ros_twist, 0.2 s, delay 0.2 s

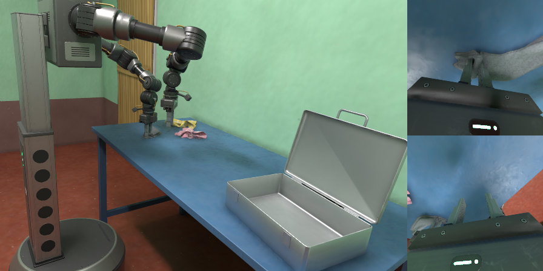R 412 -278 162, 0 0 -100, -65 -76 0, 46. L 450 27 16, 0 -1 -100, 88 48 -1, 15. Base. Camera -301 -1501 541, 57 77 -29, 81 -58 8

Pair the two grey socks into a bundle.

right_twist: {linear: {x: 0.000, y: 0.000, z: 0.000}, angular: {x: 0.00, y: 0.00, z: 0.00}}
right_gripper: {position: 0.046}
left_twist: {linear: {x: 0.007, y: 0.001, z: 0.000}, angular: {x: 0.01, y: -0.03, z: -0.01}}
left_gripper: {position: 0.007}
cmd_vel: {linear: {x: 0.000, y: 0.000}, angular: {z: 0.00}}
